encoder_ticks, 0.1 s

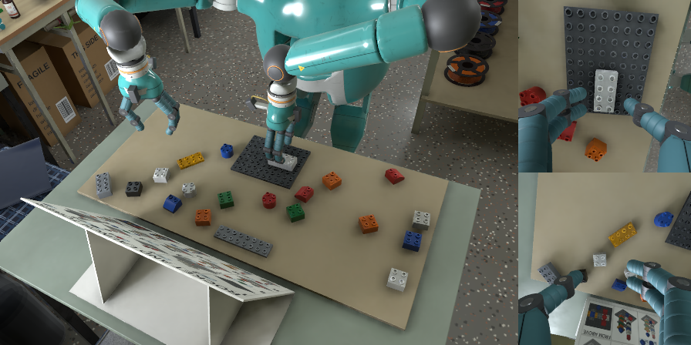R joints 109 74 -63 102 101 -100 -51, 509 -234 160, 0 0 -100, -27 96 0, 54, tips 0 -36 146, 12 35 146, -12 35 146. L joints 136 49 -102 117 104 -64 88, 405 29 69, 1 -3 -100, -100 5 -1, 45, tips 0 33 145, 12 -30 146, -12 -30 146. Torso joints 385. Base. Camera 1056 305 784, -59 -31 -75, -38 92 -8
3287,2890,1334,3211,3194,912,1470,54,0,-36,146,12,35,146,-12,35,146,3591,2606,891,3385,3236,1316,3044,45,0,33,145,12,-30,146,-12,-30,146,385,0,0,2048

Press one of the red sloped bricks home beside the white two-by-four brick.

3285,2889,1333,3210,3193,914,1470,54,0,-36,146,12,35,146,-12,35,146,3595,2609,898,3381,3246,1308,3038,46,0,32,146,12,-31,146,-12,-31,147,385,0,0,2048
